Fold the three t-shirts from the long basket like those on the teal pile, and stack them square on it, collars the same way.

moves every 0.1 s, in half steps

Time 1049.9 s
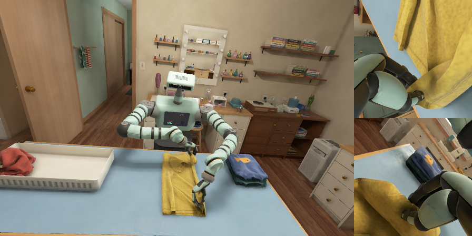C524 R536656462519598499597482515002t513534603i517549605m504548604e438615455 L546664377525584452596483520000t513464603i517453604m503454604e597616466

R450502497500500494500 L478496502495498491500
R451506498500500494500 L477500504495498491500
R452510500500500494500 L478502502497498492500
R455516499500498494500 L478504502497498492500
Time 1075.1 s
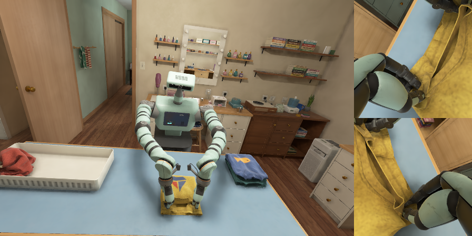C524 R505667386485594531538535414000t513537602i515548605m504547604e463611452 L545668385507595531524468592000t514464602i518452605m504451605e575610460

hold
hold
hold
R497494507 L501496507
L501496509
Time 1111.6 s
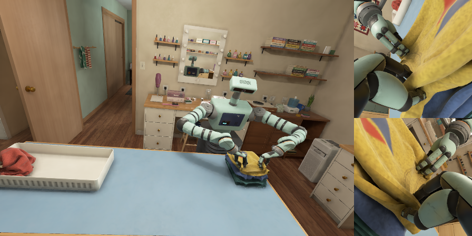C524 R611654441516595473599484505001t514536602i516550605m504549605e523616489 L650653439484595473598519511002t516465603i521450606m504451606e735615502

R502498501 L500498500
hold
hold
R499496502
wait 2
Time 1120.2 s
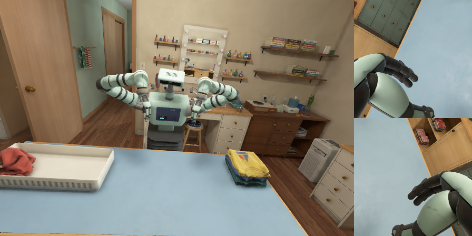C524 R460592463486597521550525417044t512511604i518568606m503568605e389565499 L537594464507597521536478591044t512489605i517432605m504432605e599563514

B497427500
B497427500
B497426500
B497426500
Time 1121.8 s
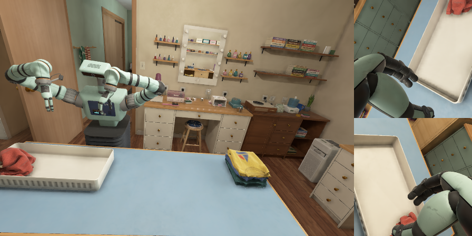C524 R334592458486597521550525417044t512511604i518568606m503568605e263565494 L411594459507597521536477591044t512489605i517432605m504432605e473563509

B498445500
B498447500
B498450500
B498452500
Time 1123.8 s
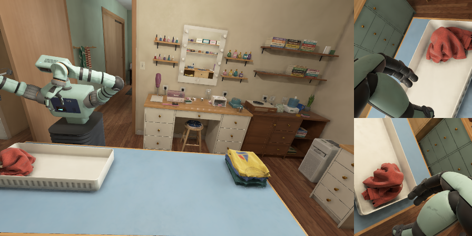C524 R271592456486597521549525417044t512511604i518568606m503568605e200565493 L348594457507597521536478591044t512489605i517432605m504432605e410563507

hold
L475516497497512501500
L456536491494526504500t500501500m500499500
L451544489493530506500
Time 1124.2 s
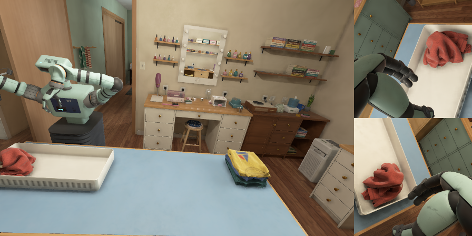C524 R271592456486597521549525417044t512511604i518568606m503568605e200565492 L343598455508598519545480587044t512489605i517432605m504432605e409566504

L451542489493530506500i500499500
L451542489493530506500
L451542489495530507500m500499500
L451542489495530507500
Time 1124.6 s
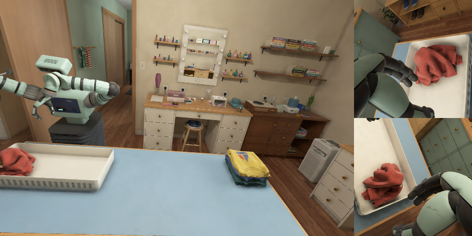C524 R271592456486597521549525417044t512511604i518568606m503568605e200565493 L331608451508599513565485575046t512490605i517431605m504431605e406572495

L451542489493530506500t500501500i500499500
L451542489493530506500
L452542489493528506500m500499500
L452542489493528506500
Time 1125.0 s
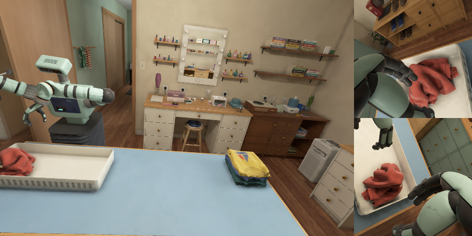C524 R271592456486597521549525417044t512511604i518568606m503568605e200565493 L319618447506600507581491559047t512490605i517431605m504431605e401580487

L452542489493530506500
L455548488495528507500
L460554488498524506500
L459556490499524504500
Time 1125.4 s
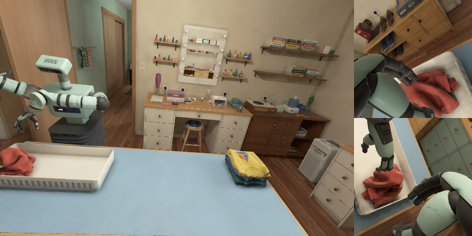C524 R271592456486597521549525417044t512511604i518568606m503568605e200565493 L308629444503600503591496540048t512491605i517431605m504430605e394591479

L459556490498524506500
L460556488498524506500
L460554488498524506500
L461554491496524505500
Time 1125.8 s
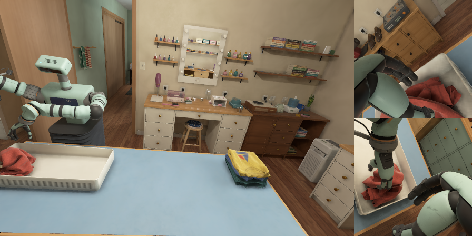C524 R271592456486597521549525417044t512511604i518568606m503568605e200565493 L297643440500600502598499522048t512491605i517431605m504430605e386603474

L463556491496522505500
L476556495499514504500
L493556501
L499558502
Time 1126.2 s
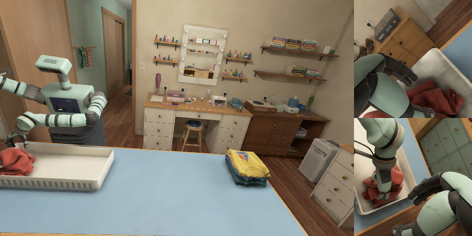C524 R271592456486597521549525417044t512511604i518568606m503568605e200565493 L291656439498600501599502511048t512491605i517431605m504430605e381614473

L502552501
L501530503
hold
L501498503
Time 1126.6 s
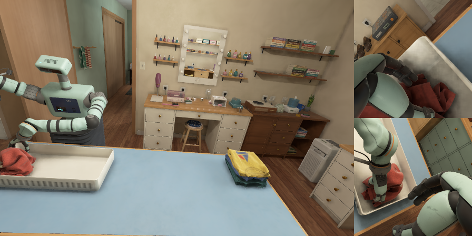C524 R271592456486597521549525417044t512511604i518568606m503568605e200565493 L291664439498600501599502511048t512491605i517431605m504430605e381619473

hold
L501500503
L500512504i500501500m500501500
L498524506t500498500i500502500m500502500
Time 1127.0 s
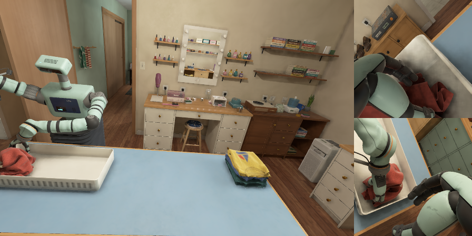C524 R271592456486597521549525417044t512511604i518568606m503568605e200565493 L291666439498600501599502511047t512491605i517431605m504430605e381620473

L498528506t501494500i500503500
L497530507t500499500i500501500
L498524506t500494500i500504500m500502500
L500516504t501488498i500509499m500505499
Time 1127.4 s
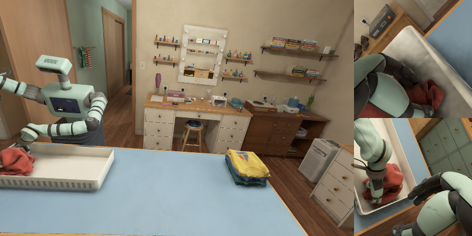C524 R271592456486597521549525417044t512511604i518568606m503568605e200565493 L290673440498600501599502511039t513486605i517435605m504433605e380624474

L501516503t501490498i500507499e497506501
L501514503t500494499i500505499m500505500
L501508503t500499500
Lt500501501
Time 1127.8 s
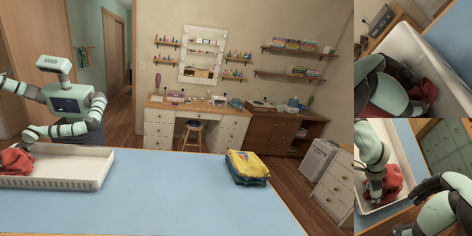C524 R271592456486597521549525417044t512511604i518568606m503568605e200565493 L290675440498600501599502511026t513478603i517441604m504438605e380625474

Lt500502501i500500501
hold
Lm500501500
hold
Lt500503501i500499500
Lt500505501i500497500m500499501
Lt500507501i500496500m500497501
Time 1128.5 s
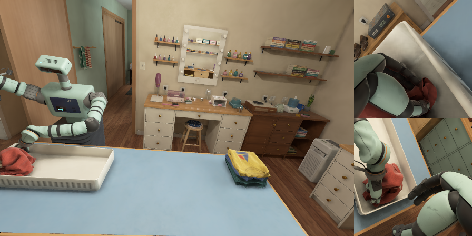C524 R271592456486597521549525417044t512511604i518568606m503568605e200565492 L290675440498600501599502511027t513479604i517439605m504439605e380625474

Li500496500
Lt500508500m500497500
Lt500508500m500497500
Lt500508500
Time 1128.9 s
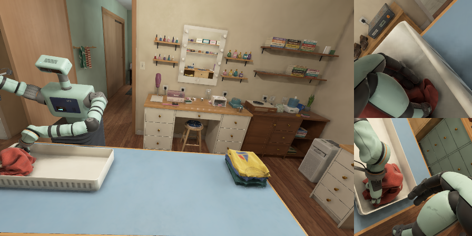C524 R271592456486597521549525417044t512511604i518568606m503568605e200565492 L290675440498600501599502511035t513484604i517436605m504436605e380625474

Lt500501501i500503500m500501501
Lt500496500m500501500
Lt501486498i500509498m500504499
Lt502476494i500514496m500507498
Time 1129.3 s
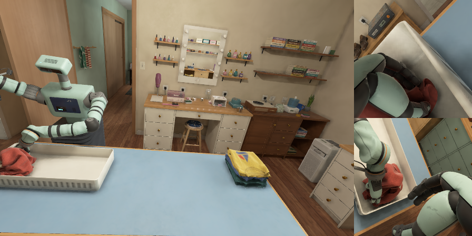C524 R271592456486597521549525417044t512511604i518568606m503568605e200565492 L290675440498600501599502511024t513478603i517443604m504439604e380625474

Lt502477493i500514496m500508498
Lt502484495i500510498m500507499
Lt501491497i500507498m500506499
Lt501491497i500508498m500505500
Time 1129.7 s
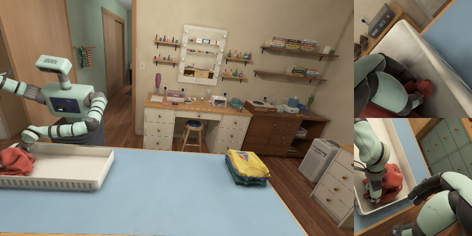C524 R271592456486597521549525417044t512511604i518568606m503568605e200565493 L290675440498600501599502511003t514464600i518450603m504447603e380625474

Lt501490496i499509497m500505500
Lt501489496i499510497m500505500
Lt501488495i499511496m500505499
Li500512496m500505499
Lt501487495m500505499
hold
Li500512495m500505498
Lt501486494i499513495m500506498
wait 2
Lt502485493i500514495m501506498
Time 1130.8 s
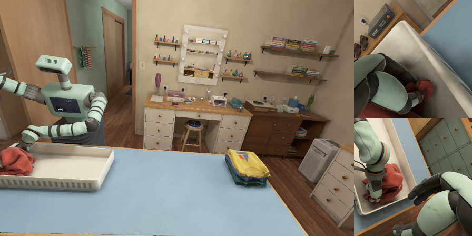C524 R271592456486597521549525417044t512511604i518568606m503568605e200565493 L290675440498600501599502511002t513464602i516450604m503450604e380625474

L504492501
L504476501
L502462501m500506498
L501458503t502484493
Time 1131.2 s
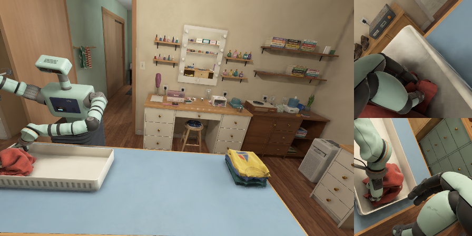C524 R271592456486597521549525417044t512511604i518568606m503568605e200565493 L290671439498600501599502511002t514465602i517451604m504450604e380622474

L503458503i500514495
L504460501m500507497
L504460500t502483492i500515494
L504460500
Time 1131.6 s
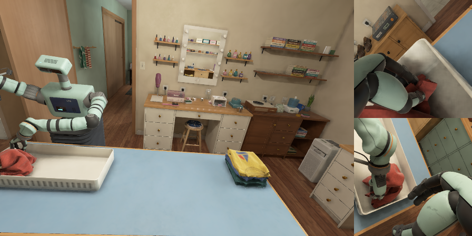C524 R271592456486597521549525417044t512511604i518568606m503568605e200565493 L291663439498600501599502511002t514465602i518451605m503451604e381617473

L502468501t501482492
hold
hold
Lm501507497
hold
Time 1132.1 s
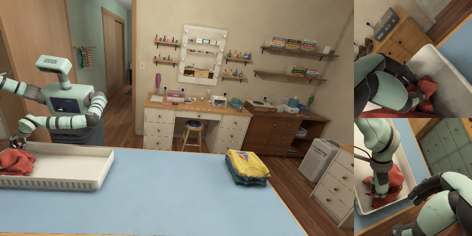C524 R271592456486597521549525417044t512511604i518568606m503568605e200565493 L291659439498600501599502511001t515465603i520451605m503451605e381615473

hold
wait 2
L514472497499500502500
L527448492500498506500
L532440489499498508500
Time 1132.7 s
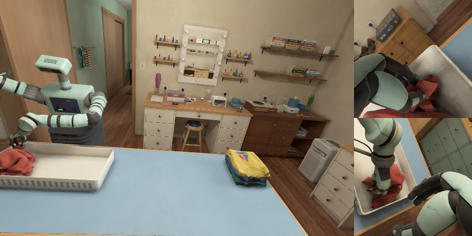C524 R271592456486597521549525417044t512511604i518568606m503568605e200565493 L294653438496600501599504512001t515465603i520451605m504451605e384613474

L533440487500498506500
L530442489500498506500
L530444490500498506500
L530442489500498506500
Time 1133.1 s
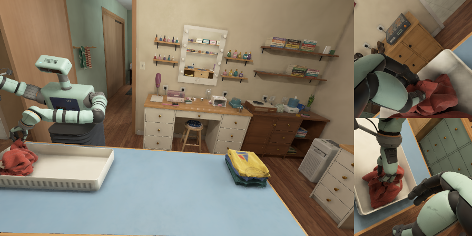C524 R271592456486597521549525417044t512511604i518568606m503568605e200565493 L300641435491600500599509513001t515465603i520451605m504451605e390608475

L530440489499498508500
L532446491499496508500
L533450494499496508500
L533450494498496510500
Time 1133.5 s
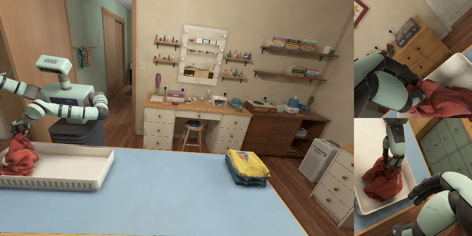C524 R271592456486597521549525417044t512511604i518568606m503568605e200565493 L307629432485599499598516516001t515465603i520451605m504451605e395604478

L533450494498494510500i497515494
L532448496496494509500
L532448496496496509500
L532450496498496510500t501482492
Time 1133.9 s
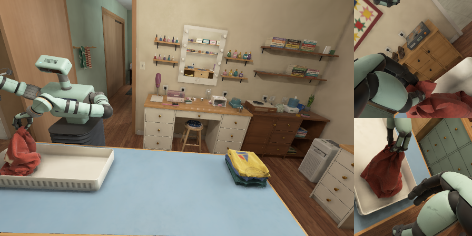C524 R271592456486597521549525417044t512511604i518568606m503568605e200565493 L314618430477597496595523519001t514465603i518451605m504451605e401602481

L533450494497496512500
L533450494497496512500
L533450494498496510500t501481491i499516493
L530450495498496510500m500508496e513484512
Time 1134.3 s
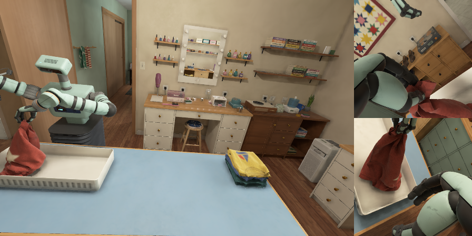C524 R271592456486597521549525417044t512511604i518568606m503568605e200565493 L321607428469595493592532522001t514465603i518451605m504451605e405600484

L530450495498496510500
L530446501497494512500
L530442506495494513500
L529442508495494513500
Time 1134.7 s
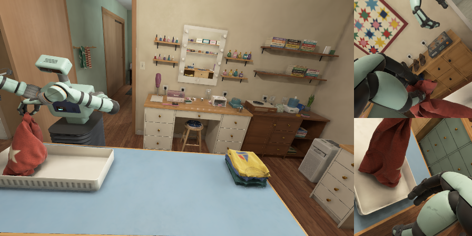C524 R271592456486597521549525417044t512511604i518568606m503568605e200565493 L328595428461591490588540524001t514465603i520451605m503451605e409596488

L531442508494494515500
L531442508494494515500
L530444506497494514500
L530444506497494514500
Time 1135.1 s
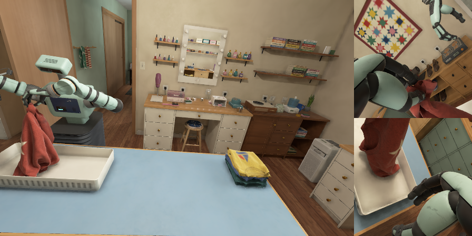C524 R271592456486597521549525417044t512511604i518568606m503568605e200565493 L335583429452586484582551527001t514465603i520451605m503451605e413594492

L529444508494494515500
L529444508494494515500
L529442508494496515500
L531442508495496513500
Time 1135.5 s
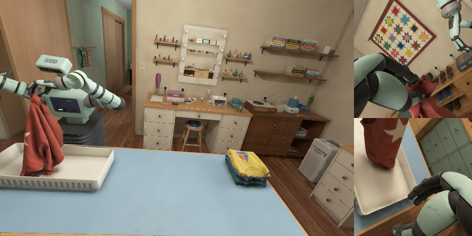C524 R271592456486597521549525417044t512511604i518568606m503568605e200565493 L341570429443580479574561528001t514465603i520451605m503451605e415593495

L530444510495494513500
L528446511495492513500e505502504
L527448513495492513500
L525448512493492512500
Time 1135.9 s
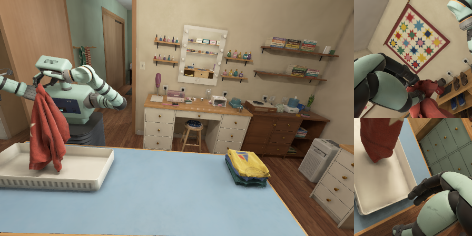C524 R271593456486597521549525417044t512511604i518568606m503568605e200566492 L348559431437573473567569529001t514465603i520451605m503451605e417592497

L523444512493494512500
L524446514493494512500
L524446514493492512500
L524446514493492512500
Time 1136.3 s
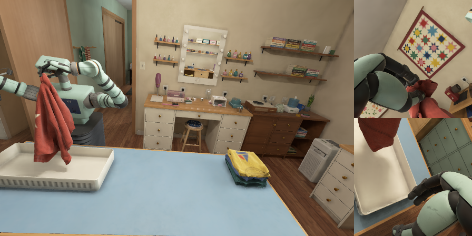C524 R271592456486597521549525417044t512511604i518568606m503568605e200566492 L354546433432565465558576529001t514464603i520451605m503451605e418589499

L523448513493492512500
L523448512493492512500
L525448512493492512500e503486510
L524446514493492512500
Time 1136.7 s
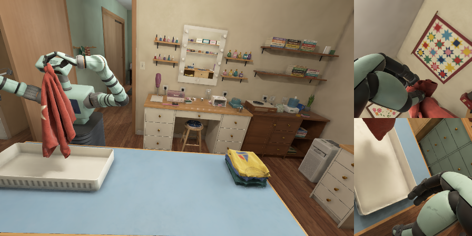C524 R271592456486597521549525417044t512511604i518568606m503568605e200566492 L360535435429557458549582528001t514464603i520451605m503451605e419586502

L523450513494494510500
L513468510497496507500
hold
hold
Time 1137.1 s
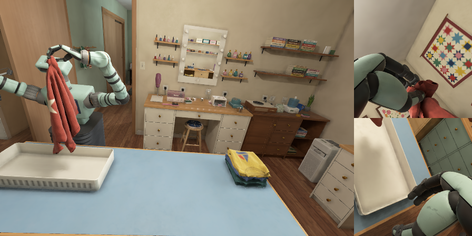C524 R271592456486597521549525417044t512511604i518568606m503568605e200566492 L363528437427552455543586528001t514464603i520451605m503451605e419584503

hold
hold
hold
hold
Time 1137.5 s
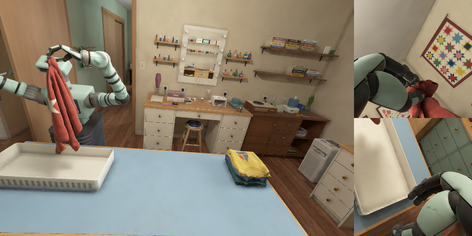C524 R271592456486597521549525417044t512511604i518568606m503568605e200566492 L363528437427552455543586528001t514464603i520451605m503451605e419584503

L496496505
hold
hold
hold
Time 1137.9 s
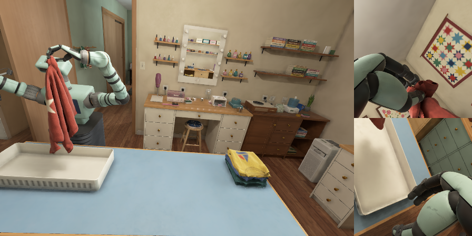C524 R271592456486597521549525417044t512511604i518568606m503568605e200566492 L363528437427552455543586528001t514464603i520451605m503451605e420584503

hold
hold
hold
hold
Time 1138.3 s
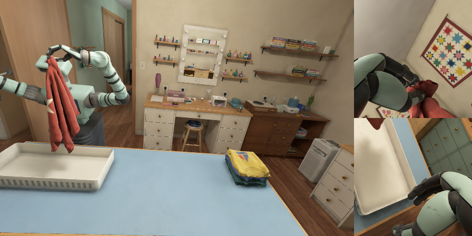C524 R271592456486597521549525417044t512511604i518568606m503568605e200566492 L363528437427552455543586528001t514464603i520451605m503451605e420584503

hold
hold
hold
hold
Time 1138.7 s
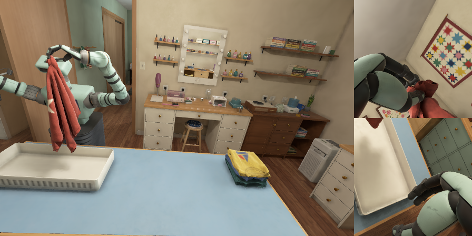C524 R271592456486597521549525417044t512511604i518568606m503568605e200566492 L363528437427552455543586528001t514464603i520451605m503451605e420584503

hold
hold
hold
hold
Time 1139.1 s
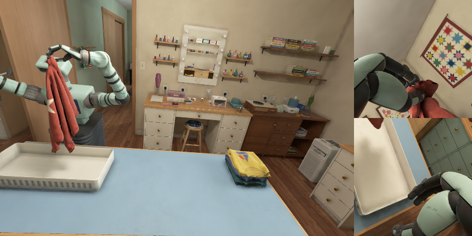C524 R271592456486597521549525417044t512511604i518568606m503568605e200566492 L363528437427552455543586528001t514464603i520451605m503451605e420584503

hold
hold
hold
hold
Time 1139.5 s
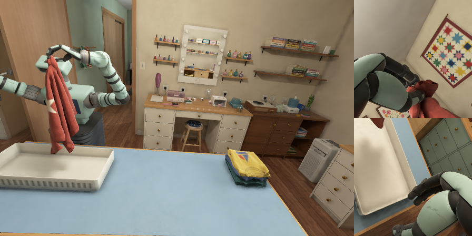C524 R271592456486597521549525417044t512511604i518568606m503568605e200566492 L363528437427552455543586528001t514464603i520451605m503451605e420584503

hold
hold
hold
hold
